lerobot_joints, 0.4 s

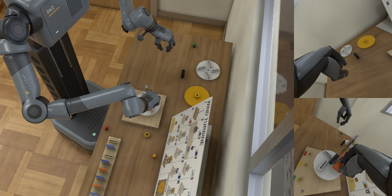R joints 34 37 -47 96 78 -57 -41, 533 -25 119, 0 11 -99, 12 99 11, 1, tips 17 37 123, 24 56 125, 6 54 124, -14 43 56. L joints -10 47 -32 132 -5 -84 75, 434 260 156, 3 2 -100, -88 -47 -3, 14, tips 17 -32 123, 25 -62 124, 6 -63 124, -13 -40 67. Torso joints 756. Base. Camera 904 -566 1337, -29 40 -87, 84 55 -2
{"right_j1.pos": 34.5, "right_j2.pos": 37.4, "right_j3.pos": -47.2, "right_j4.pos": 95.8, "right_j5.pos": 77.9, "right_j6.pos": -56.8, "right_j7.pos": -41.1, "right_grip.pos": 1, "right_thumb_x.pos": 17.2, "right_thumb_y.pos": 37.3, "right_thumb_z.pos": 122.9, "right_index_x.pos": 24.3, "right_index_y.pos": 55.9, "right_index_z.pos": 124.6, "right_middle_x.pos": 5.6, "right_middle_y.pos": 54.4, "right_middle_z.pos": 124.5, "right_ring_x.pos": -13.6, "right_ring_y.pos": 43.3, "right_ring_z.pos": 56.1, "left_j1.pos": -9.6, "left_j2.pos": 47.4, "left_j3.pos": -31.6, "left_j4.pos": 132.5, "left_j5.pos": -4.7, "left_j6.pos": -83.6, "left_j7.pos": 75.3, "left_grip.pos": 15, "left_thumb_x.pos": 16.9, "left_thumb_y.pos": -31.6, "left_thumb_z.pos": 123.4, "left_index_x.pos": 24.9, "left_index_y.pos": -62.2, "left_index_z.pos": 124.3, "left_middle_x.pos": 5.6, "left_middle_y.pos": -62.5, "left_middle_z.pos": 124.2, "left_ring_x.pos": -13.1, "left_ring_y.pos": -40.2, "left_ring_z.pos": 66.9, "t1.pos": 756.4, "forward.pos": 0.0, "left.pos": 0.0, "turn_left.pos": 0.0}

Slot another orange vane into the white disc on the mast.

{"right_j1.pos": 34.4, "right_j2.pos": 37.4, "right_j3.pos": -47.2, "right_j4.pos": 95.8, "right_j5.pos": 77.8, "right_j6.pos": -56.7, "right_j7.pos": -41.0, "right_grip.pos": 10, "right_thumb_x.pos": 17.2, "right_thumb_y.pos": 32.7, "right_thumb_z.pos": 122.9, "right_index_x.pos": 24.3, "right_index_y.pos": 60.1, "right_index_z.pos": 124.6, "right_middle_x.pos": 5.6, "right_middle_y.pos": 58.7, "right_middle_z.pos": 124.5, "right_ring_x.pos": -13.5, "right_ring_y.pos": 43.4, "right_ring_z.pos": 56.1, "left_j1.pos": -9.6, "left_j2.pos": 47.4, "left_j3.pos": -31.6, "left_j4.pos": 132.5, "left_j5.pos": -4.8, "left_j6.pos": -83.6, "left_j7.pos": 75.3, "left_grip.pos": 15, "left_thumb_x.pos": 17.2, "left_thumb_y.pos": -31.0, "left_thumb_z.pos": 123.7, "left_index_x.pos": 24.8, "left_index_y.pos": -62.2, "left_index_z.pos": 125.2, "left_middle_x.pos": 5.6, "left_middle_y.pos": -62.6, "left_middle_z.pos": 124.2, "left_ring_x.pos": -13.1, "left_ring_y.pos": -40.1, "left_ring_z.pos": 67.4, "t1.pos": 756.4, "forward.pos": 0.0, "left.pos": 0.0, "turn_left.pos": 0.0}
